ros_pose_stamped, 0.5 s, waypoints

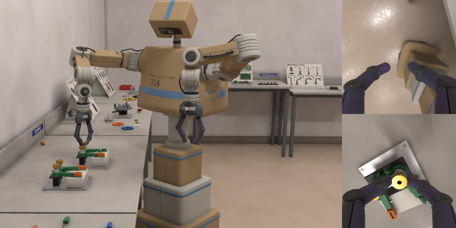R 420 -207 93, 0 0 -100, -99 -16 0, 20, tips 0 -18 146, 0 19 146. L 350 341 189, -1 0 -100, 27 -96 0, 27, tips 0 22 146, 0 -22 146. Base. Camera 1618 1303 602, -75 -63 -20, -64 77 1
right_pose: {position: {x: 0.4200, y: -0.2070, z: 0.0930}, orientation: {x: 0.762, y: -0.647, z: 0.000, w: 0.000}}
right_gripper: {position: 0.0199}
right_thumb: {thumb_x: 0.0000, thumb_y: -0.0179, thumb_z: 0.1455}
right_index: {index_x: 0.0000, index_y: 0.0186, index_z: 0.1460}
left_pose: {position: {x: 0.3500, y: 0.3414, z: 0.1888}, orientation: {x: 0.991, y: 0.134, z: -0.003, w: 0.000}}
left_gripper: {position: 0.0273}
left_thumb: {thumb_x: 0.0000, thumb_y: 0.0222, thumb_z: 0.1459}
left_index: {index_x: 0.0000, index_y: -0.0217, index_z: 0.1463}
base: {forward: 0.0000, left: 0.0000, turn_left: 0.000}

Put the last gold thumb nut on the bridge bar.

right_pose: {position: {x: 0.4203, y: -0.2081, z: 0.0917}, orientation: {x: 0.314, y: -0.950, z: 0.000, w: 0.001}}
right_gripper: {position: 0.0048}
right_thumb: {thumb_x: 0.0000, thumb_y: -0.0073, thumb_z: 0.1417}
right_index: {index_x: 0.0000, index_y: 0.0035, index_z: 0.1408}
left_pose: {position: {x: 0.3502, y: 0.3411, z: 0.1894}, orientation: {x: 0.991, y: 0.134, z: -0.003, w: 0.000}}
left_gripper: {position: 0.0277}
left_thumb: {thumb_x: 0.0000, thumb_y: 0.0229, thumb_z: 0.1458}
left_index: {index_x: 0.0000, index_y: -0.0218, index_z: 0.1463}
